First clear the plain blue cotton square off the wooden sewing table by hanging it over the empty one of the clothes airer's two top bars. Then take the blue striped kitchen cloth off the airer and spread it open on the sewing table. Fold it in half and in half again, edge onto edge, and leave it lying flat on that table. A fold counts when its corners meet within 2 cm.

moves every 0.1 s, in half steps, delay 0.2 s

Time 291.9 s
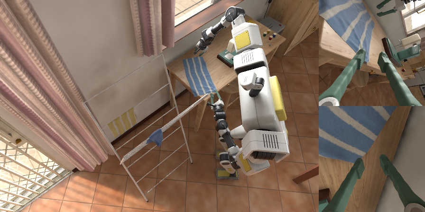C559 R577892633490591540411474537037e620755588 L597896522496518598557420517030e623887372

R498500499510408461500e452482475 L431498485506486468500
R483504497507438474500 L432498484506486468500
R459508493505478492500 L432498484504486467500e487498499
R434512489504500500500 L434500485504486467500e471498494
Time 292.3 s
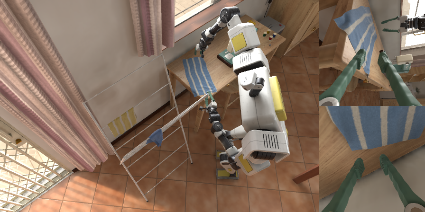C559 R576892633491591540403500477037e609752583 L583896518490516598534408518030e622887372

R416516487506506501500 L431502485506486468500e465498492
R408518485508506503500 L439512488506486468500e468498491
R409518483508506503500e442540483 L447520490506486468500e470496495
R426514487505506503500e460538489 L464540497509488468500e481496500
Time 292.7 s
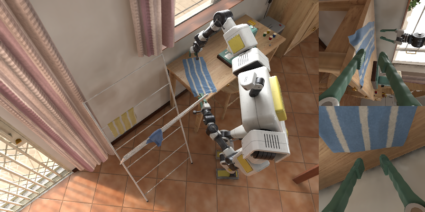C559 R559896631491589544402501478037e596758580 L569897515484515597508402517030e615886371

R449510491505504503500e475530494 L479558503507490469500e491498506
R473506495e489518498 L490560505506490475500e490498508
R489502498 L494548506506492483500e488496504
L501528503504496490500e491498504
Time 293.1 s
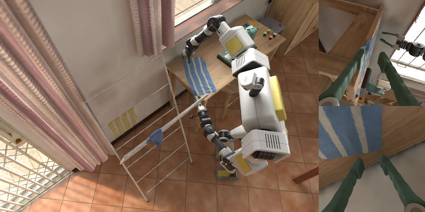C559 R547898628491588548402500481037e590765578 L563907515479514597484402511030e611886372

L502510501
hold
hold
R497516505 L497500512e487496509
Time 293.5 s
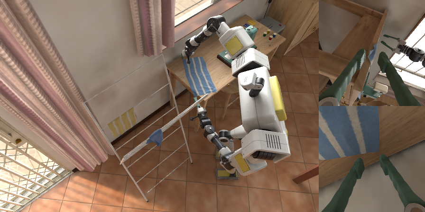C559 R547898628491587548402500481037e590765578 L563911516478513597480402509030e610885372

R493528507 L495502523e472492515
R494524506 L494502520e466490509
Le467492496
Le467494489
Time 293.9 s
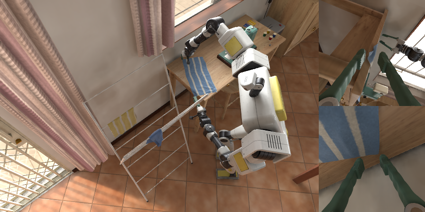C559 R546902629491588547402500481037e588768578 L562911519478513597480402509030e607884374

Le466492490
Le465490492
R498508503 L500502507e473490502
R497518505 L497502519e487492518
